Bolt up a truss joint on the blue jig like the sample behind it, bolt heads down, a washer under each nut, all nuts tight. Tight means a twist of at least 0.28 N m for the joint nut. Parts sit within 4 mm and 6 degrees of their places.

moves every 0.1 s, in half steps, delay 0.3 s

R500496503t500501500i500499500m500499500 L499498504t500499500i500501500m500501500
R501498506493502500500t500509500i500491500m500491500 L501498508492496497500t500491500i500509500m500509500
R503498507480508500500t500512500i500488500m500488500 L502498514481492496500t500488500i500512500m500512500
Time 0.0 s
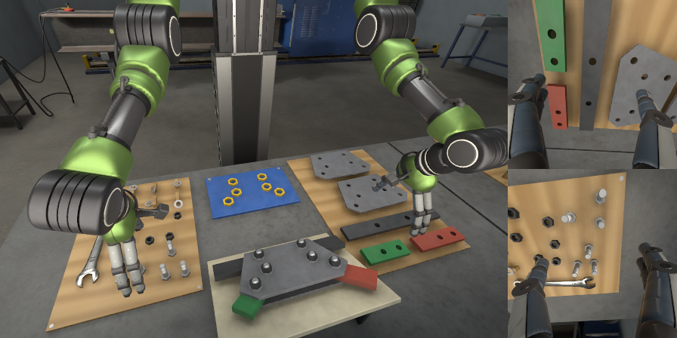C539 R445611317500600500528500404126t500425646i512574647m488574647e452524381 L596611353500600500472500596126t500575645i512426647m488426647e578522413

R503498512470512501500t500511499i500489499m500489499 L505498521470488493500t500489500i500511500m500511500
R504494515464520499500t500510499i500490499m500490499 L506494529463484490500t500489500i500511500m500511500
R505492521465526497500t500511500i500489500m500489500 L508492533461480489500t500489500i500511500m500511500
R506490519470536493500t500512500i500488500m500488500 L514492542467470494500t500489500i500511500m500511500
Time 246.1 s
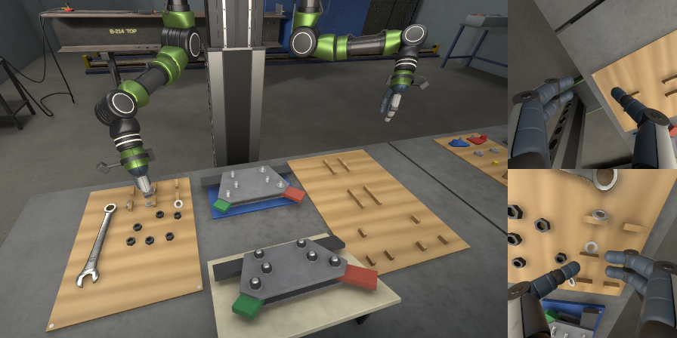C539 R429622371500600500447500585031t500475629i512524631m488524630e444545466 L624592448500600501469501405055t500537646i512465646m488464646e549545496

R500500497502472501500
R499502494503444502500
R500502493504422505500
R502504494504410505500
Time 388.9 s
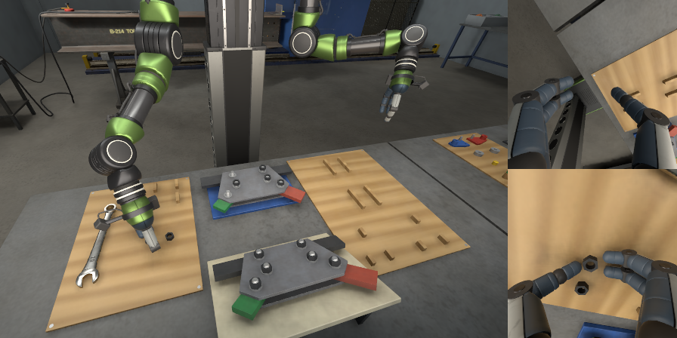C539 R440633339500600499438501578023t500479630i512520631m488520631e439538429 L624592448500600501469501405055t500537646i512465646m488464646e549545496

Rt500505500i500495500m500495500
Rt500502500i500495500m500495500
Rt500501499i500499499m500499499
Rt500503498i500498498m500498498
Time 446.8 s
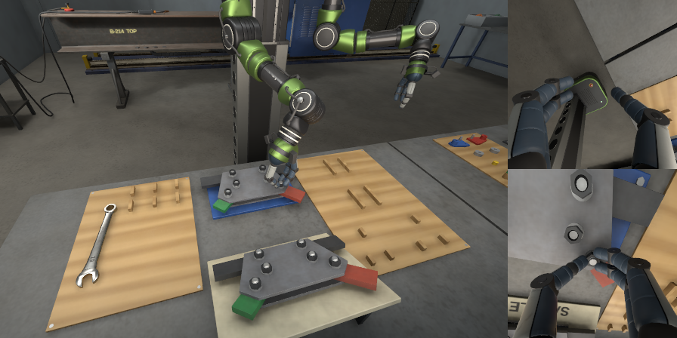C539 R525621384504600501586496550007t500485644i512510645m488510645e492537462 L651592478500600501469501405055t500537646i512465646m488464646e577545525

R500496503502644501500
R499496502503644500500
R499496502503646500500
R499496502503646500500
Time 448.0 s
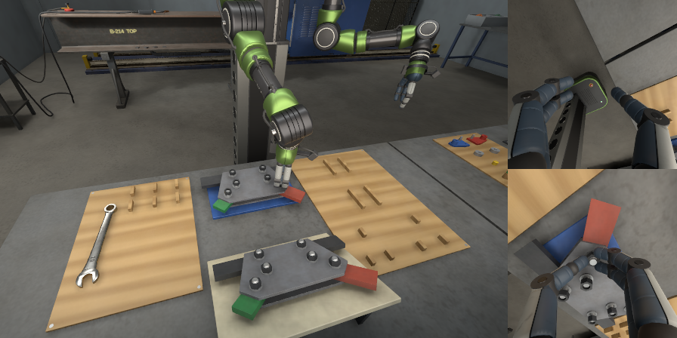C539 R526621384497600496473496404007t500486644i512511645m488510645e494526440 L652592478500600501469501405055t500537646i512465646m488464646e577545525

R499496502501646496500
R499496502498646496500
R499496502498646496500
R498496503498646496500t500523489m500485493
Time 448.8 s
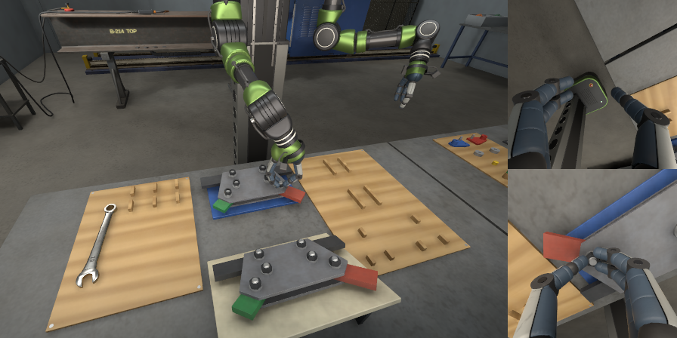C539 R526620383495600502404495527006t500486644i512509645m488510645e482540464 L652593478500600501469501405055t500537646i512465646m488464646e577545525

R499496504t500514494i500493497m500490496
Rt500513495i500494497m500488495
hold
Rt500512495i500495497m500488495
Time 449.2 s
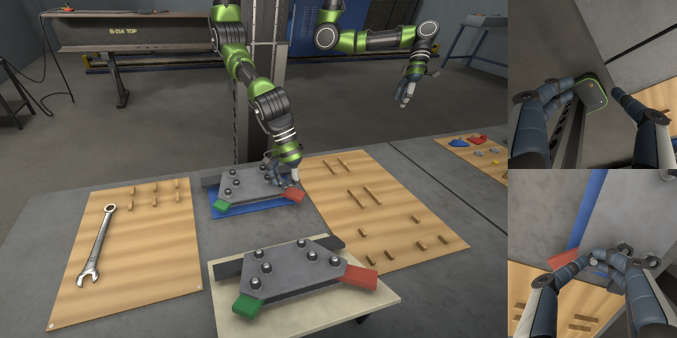C539 R526620383498600503430496572007t500486644i512509645m488512646e481542471 L651592478500600501469501405055t500537646i512465646m488464646e577545525

R500498507500502500500t500511496i500496498m500491496
Rt500505498i500498499m500496498
Rt500499500i500501500m500499500
Rt500498500i500502500m500501500
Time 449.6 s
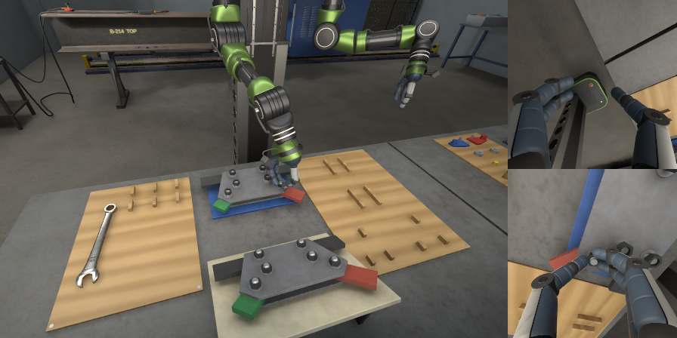C539 R526620383498600502432497573008t500485645i512509645m488513646e481542472 L651592478500600501469501405055t500537646i512465646m488464646e577545525

Rt500498500i500504501m500502500
R501502506t500497500i500506501m500504500
Rt500493500i500513501m500507500
Rt500492500i500513501
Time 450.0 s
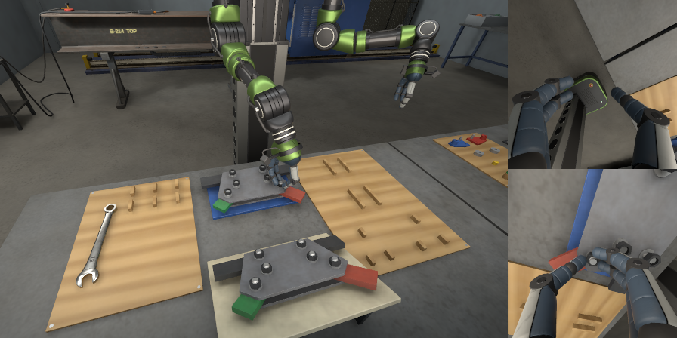C539 R526620383498600502433497574012t500482645i512509645m488515647e481542472 L651592478500600501469501405055t500537646i512465646m488464646e577545525

Rt500496500i500511501
Rt500500501i500510501
R496500502500498500500i500509502
R495484504500486500500t500501500i500509502
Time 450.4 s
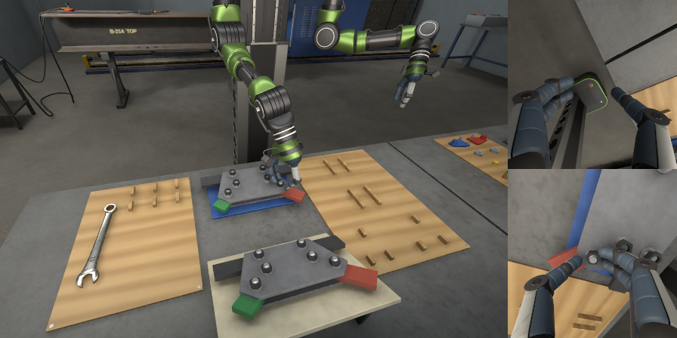C539 R526620383498600502433497574028t500475645i512519645m488521647e481542472 L652593478500600501469501405055t500537646i512465646m488464646e577545525

R495464504500468500500i500509502
R493458503500444500500
R493464500500424500500i500503501
R492476497500410500500i500496500
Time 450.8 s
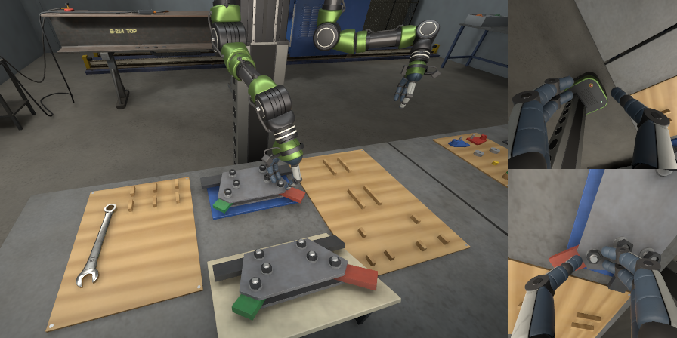C539 R526619383498600503430497571029t500476646i512523646m488522647e481542471 L652593478500600501469501405055t500537646i512465646m488464646e577545525

R495486496500402497500i500494499
R496490495500400497500
R495492496501400498500
R495492496501400498500
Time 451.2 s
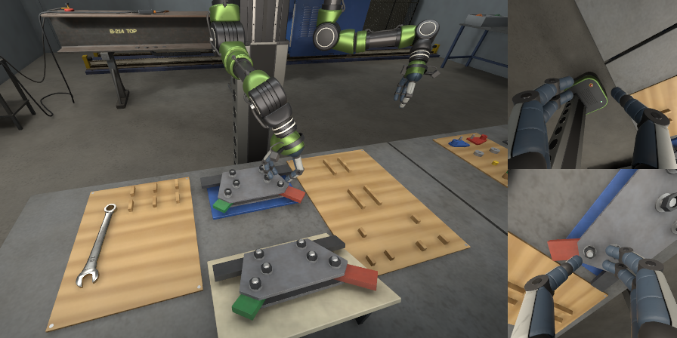C539 R525614383496600501405496532029t500477645i512525647m488522647e481541468 L651592478500600501469501405055t500537646i512465646m488464646e577545525

R495492496501400498500
R494494498501400498500
R496496499501400498500
R496496499501400498500
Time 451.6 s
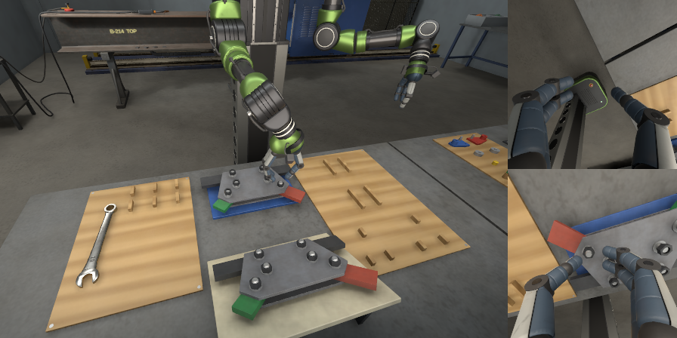C539 R524613383496600500401496484028t500477645i512523646m488522647e482539462 L651592478500600501469501405055t500537646i512465646m488464646e577545525

R496496499501400498500
R496496499500400500500
R494496501502400501500
R494496501502400501500
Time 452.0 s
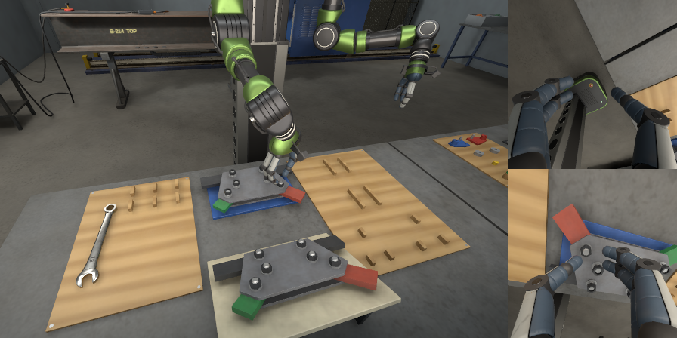C539 R524613382498600498424497435028t500477645i512523646m488522647e485535453 L651592478500600501469501405055t500537646i512465646m488464646e577545525

R493496500502400501500
R493498500502400501500
R493498500502400501500
R494498498502400501500
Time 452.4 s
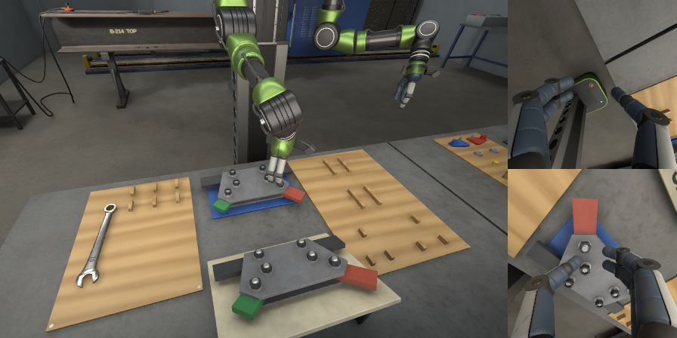C539 R523612382499600497469496405028t500477645i512523646m488522647e489530445 L651592478500600501469501405055t500537646i512465646m488464646e577545525

R494498501502400501500
R494498498500400500500
R493498500500400500500
R493498500500400500500
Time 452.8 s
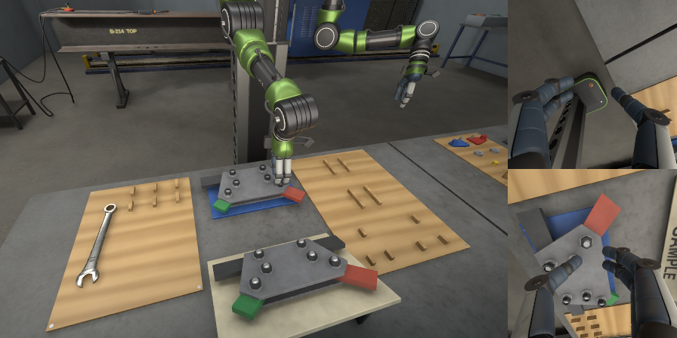C539 R522612381500600497524497403028t500477645i512523646m488522647e493526441 L651592478500600501469501405055t500537646i512465646m488464646e577545525

R493498500502400501500
R494498501500400503500
R493498500499400502500
R494498501499400502500
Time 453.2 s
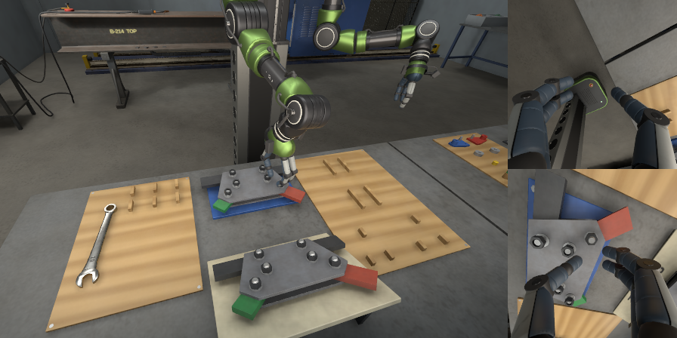C539 R521612381503600498576496435028t500477645i512523646m488522647e496527443 L651592478500600501469501405055t500537646i512465646m488464646e577545525

R493498500500400500500
R493498500500398500500
R491500499499398502500
R491498499499400502500
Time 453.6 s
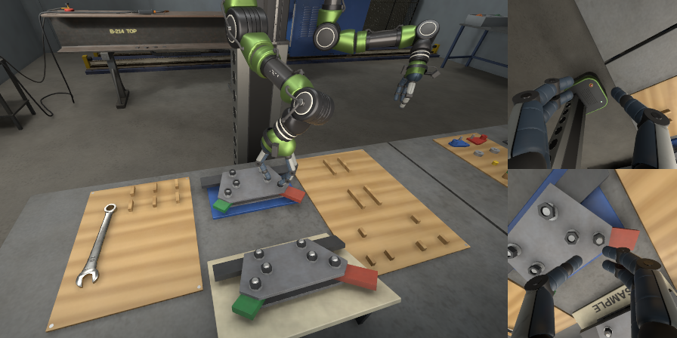C539 R521612380503600499599497484028t500477645i512523646m488522647e495531450 L652592478500600501469501405055t500537646i512465646m488464646e577545525

R491498499499400502500
R493498500500400500500
R493498500498400499500
R493498500498400499500
